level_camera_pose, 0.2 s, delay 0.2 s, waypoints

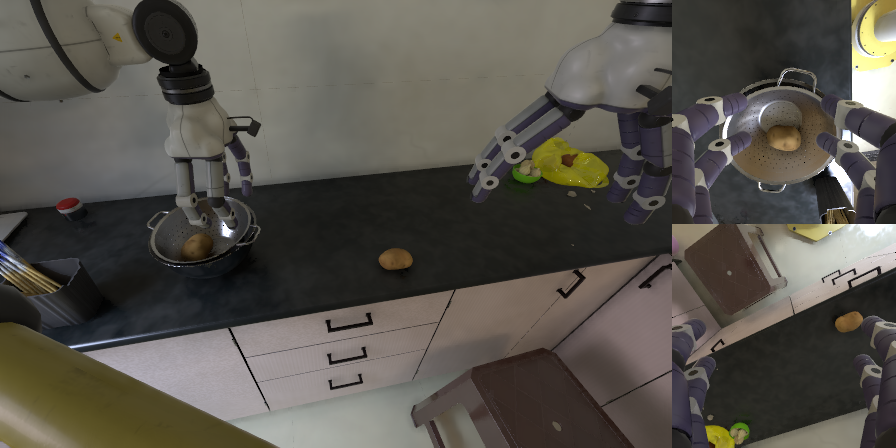R 370 272 398, 0 100 0, -97 0 25, 202, tips 29 -117 235, 29 116 235, -29 116 235, -29 -116 235. L -257 393 527, 1 100 0, -2 0 -100, 97, tips 29 61 234, 29 -61 234, -29 -60 234, -29 61 234. Camera 1453, 0 66 75, 100 0 0
R592568350500600500403500525202t500500500i500500500m500500500r500500500 L436598382501600500498500400097t500500500i500500500m500500500r500500500

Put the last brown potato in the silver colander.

R593568350500600500403500525202 L459602380505600500500500400097
